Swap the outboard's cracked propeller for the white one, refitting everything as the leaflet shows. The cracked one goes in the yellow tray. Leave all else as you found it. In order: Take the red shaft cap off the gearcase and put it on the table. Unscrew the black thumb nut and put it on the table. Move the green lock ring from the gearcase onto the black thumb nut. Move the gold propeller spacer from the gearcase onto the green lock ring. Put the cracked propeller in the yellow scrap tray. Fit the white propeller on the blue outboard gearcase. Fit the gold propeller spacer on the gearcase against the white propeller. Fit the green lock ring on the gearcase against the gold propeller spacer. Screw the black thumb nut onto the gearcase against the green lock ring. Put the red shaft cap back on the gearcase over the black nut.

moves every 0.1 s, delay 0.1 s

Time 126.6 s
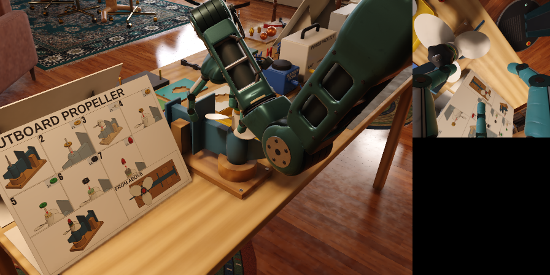C533 R511610442500600500460500408108t500440652i555532653m445532652e538588384

R500501508t500493499
R501500508t500493499
R502500507t500493499
R503500507t500493499
R504500507
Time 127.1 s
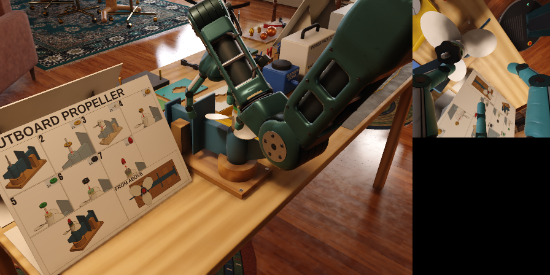C533 R510610446500600500460500408110t500437652i555532653m445532652e537588386

R505500506
R505500505t500496500
R506500505
R506500505t500498500
R507500504t500499500
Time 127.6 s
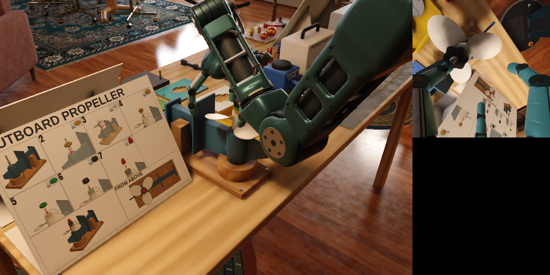C533 R511610449500600500461500408112t500433652i555532653m445532652e538587387

R507500502t500501500
R507500502
R507500501t500501500
R508500500t500502500
R508500499
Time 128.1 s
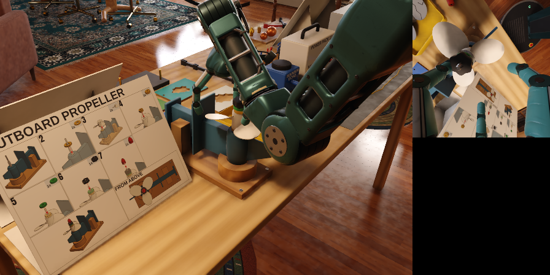C533 R514610450500600500461500408112t500434652i555532653m445532652e539587388

R508500498t500503501
R508500498
R507500497t500504501
R507500496t500505500
R506501495
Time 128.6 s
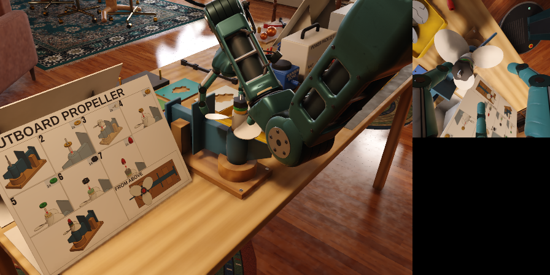C533 R517610451499600501461500408112t500434653i555532653m445532652e540588387

R506501494t500506500
R506500493
R505500493t500507500
R504500492t500508500
R503500492
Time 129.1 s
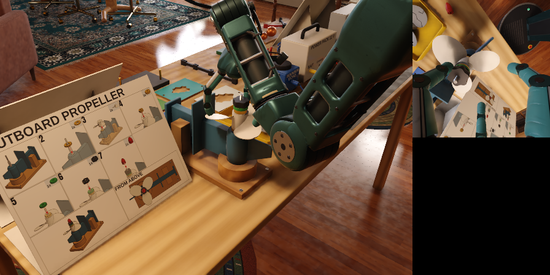C533 R520610449500600501460500408112t500434652i555532653m445532652e542589386

R502500492t500509501
R500500491
R499500491t500509501
R498501491
R497501492
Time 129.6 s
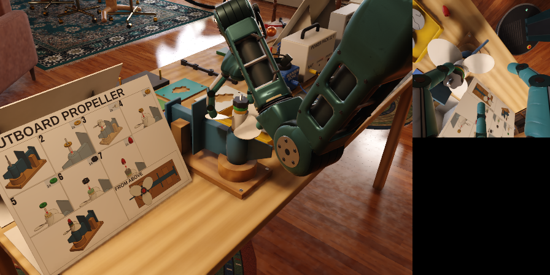C533 R521610446500600501459501409111t500435653i555532653m445532652e543590383

R496501492t500508500
R495500493
R494500493t500505500
R494500494t500503500
R495500494t500501500
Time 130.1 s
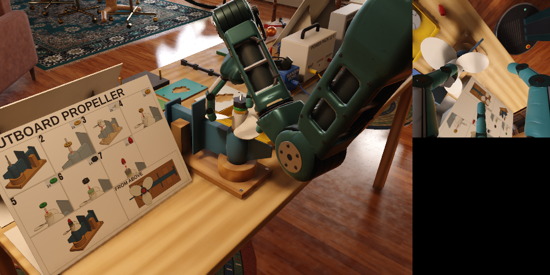C533 R521610443500600500459500409107t500441653i555532653m445532652e544590381

R494500495t500499500
R494500496t500498500
R493500498t500497500
R493500498t500497500
R493500498t500497500
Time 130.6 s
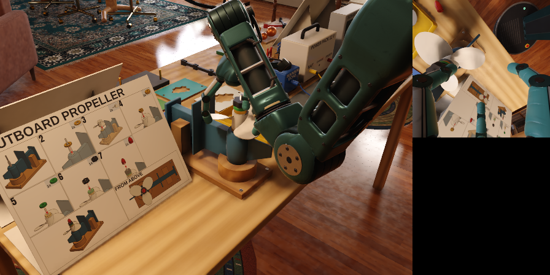C533 R518610440500600500459500409107t500441653i555532653m445532652e543591381

R493500499t500497500
R492500501t500497500
R491500502t500496499
R491500503
R491500504t500495499
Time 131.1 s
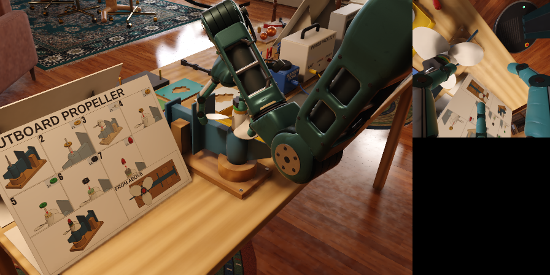C533 R516610439500600500459500409108t500439653i555532653m445532652e542590381

R499501501500500500500
R503501500500499500500t500494500
Rt500494500
Rt500494500
R501500501
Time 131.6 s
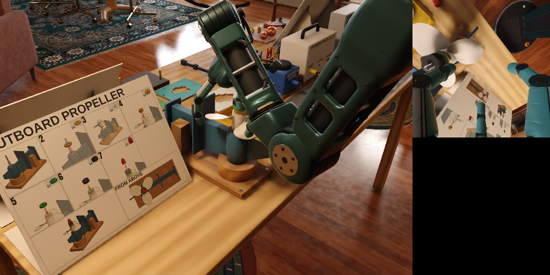C533 R515610439500600500459500409109t500438652i555532653m445532652e542590380

Rt500494499
R500500501
R503500499500499500500t500494499
R507499497
R515499498t500495500
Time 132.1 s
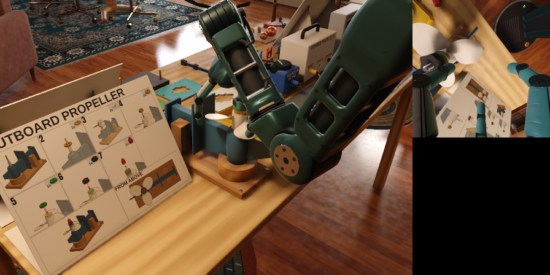C533 R515610438500600500460500408110t500436652i555532653m445532652e542591380

R521500502t500498500
R521500511t500503501
R517500519t500505500
R509500524t500504500
R502500526t500503500i499499500m502499500
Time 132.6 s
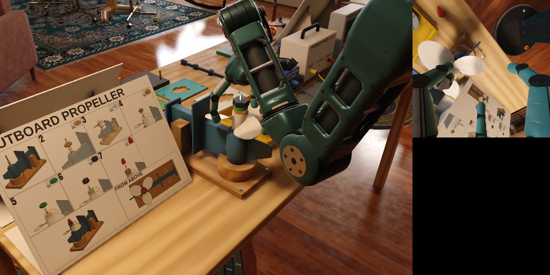C533 R524610442499600500460500408111t500435652i555532653m445532652e545591381

R498500524500497500500t500507500i494496500m507496500
R496499520500493500500t500511500i490494500m511494500
R496499518501490500500t500510500i490494500m511494500
R497499517501488500500t500507500i490494500m511494500
R498500515501487500500t500504500i490494500m511494500
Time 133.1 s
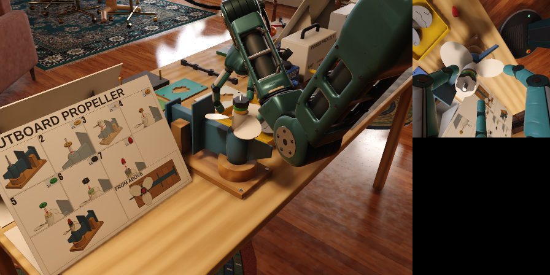C533 R523610454500600500468500405090t500446652i547527653m454526652e544588388

R498500512501486500500t500504500i490494500m510494500
R498500508500488500500t500508500i489494500m509495500
R498499506500490500500t500512500i495497500m504498500
Rt500512500i495497500m504498500
R500499501501498501500t500502500i495497499m504498499
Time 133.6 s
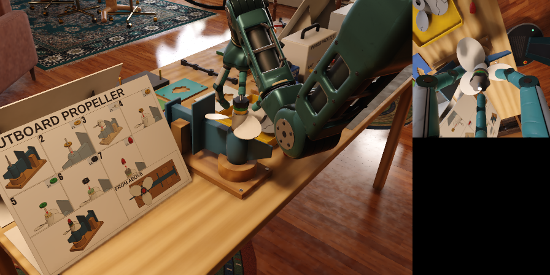C533 R522610460500600500490500400063t500456652i533519653m467519652e544587391

Rt500508498i484491495m515491496
R500500500500500500500t500504500i497498500m503498500
Rt500510500i496497501m504498501
Rt500510501i504502502m505497502
Rt500511501m509495501
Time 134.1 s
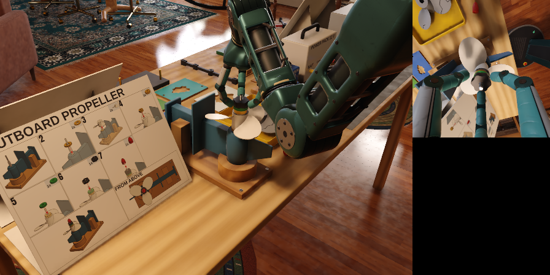C533 R522610460500600500492500400044t500467652i525515652m475514652e544587391

Rt500511500m505497500
Rt500503498i493496498m506497497
Rt500512493i480488492m518490490
Rt500521488i470483484m528484481
Rt500522489m528484482
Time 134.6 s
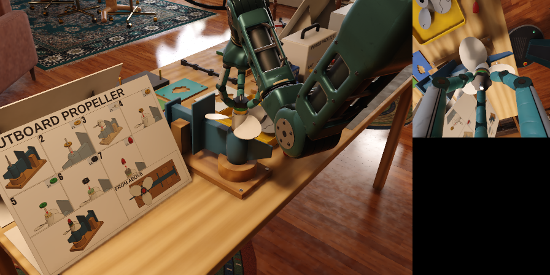C533 R522610460500600500492500400035t500475652i524514652m479512652e544587391

Rt500523488i471483482m530483480
Rt500523488
hold
R501499500m529483481
R501499500500504500500
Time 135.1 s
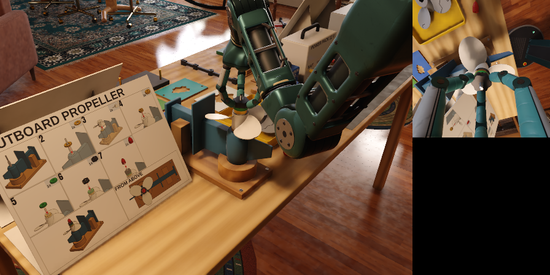C533 R522610460500600500492500400032t500476651i523513651m480511652e544587391

R501499500500510500500
R501499500500515500500
R501499500500517500500
R501499500500517500500
R501499500500517500500
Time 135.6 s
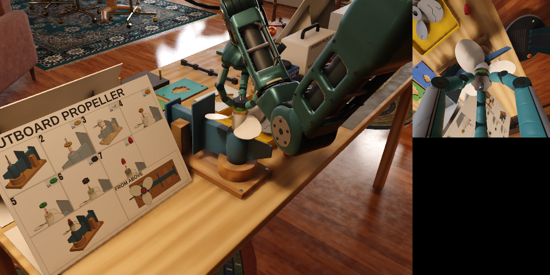C533 R522610460500600500472500404033t500476651i523513651m480512652e543586392

R501499500500517500500
R502499500500517500500m528482481
R502499500500518500500m528482481
R502499500500518500500m528482481
R502499499500516500500m527483481
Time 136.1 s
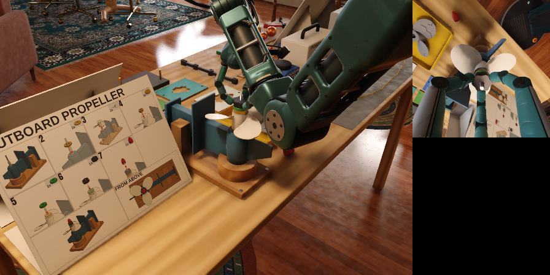C533 R522610461500600500446500416032t500476651i524514651m482511651e540584394

R503499498500511500500i470482482m525484483
R503499498500508500500m524484484
R502499498500507500500m524484484
R502499498500507500500t500522489i470482482m525484483
R502499499500507500500i471483482m525483482
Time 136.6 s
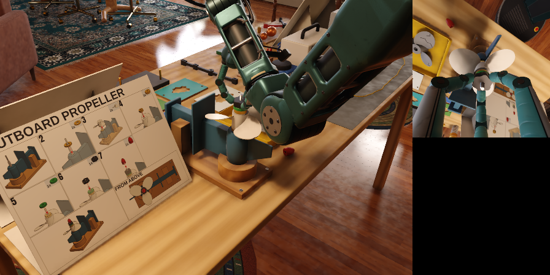C533 R522610461499600500433500426030t500476651i522513651m482511651e539583396

R501499499500509500500m526483482
R501499499500513500500m527482482
R502499500499516500500i473484483m526483482
R502499500499517499500m526482481
R502499500500515499500m526482482
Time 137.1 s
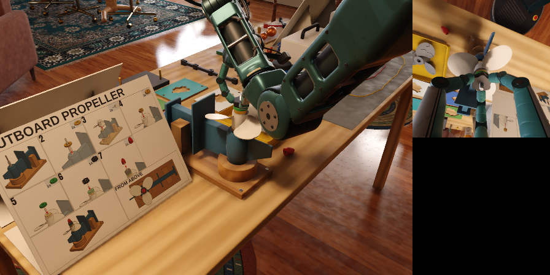C533 R522610460499600500420499440029t500478651i521512651m481511651e537582398

R501499500500509500500m526482482
R501500500500500500500m526482482
Rm526482482
Rm526482482
Rm526482482
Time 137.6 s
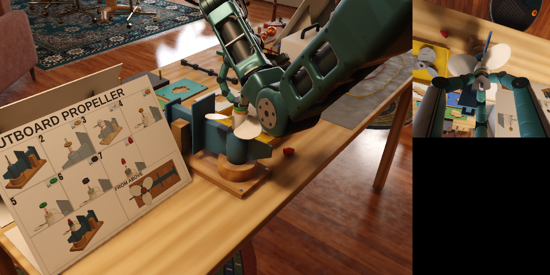C533 R522610460500600500417500445028t500478651i521512651m482511651e537581399

Rm526482482
Rt500519491i475485485m525483483
Rt500510496i487492494m513491493
Rt500499500i499500500m501500500
R501501500i501500500m499500500
R501501500t500498500i501501500m499501500
R501498500499500500500t500498500i501501500m499501500
R501494500500497500500t500497500i502501500m498501500
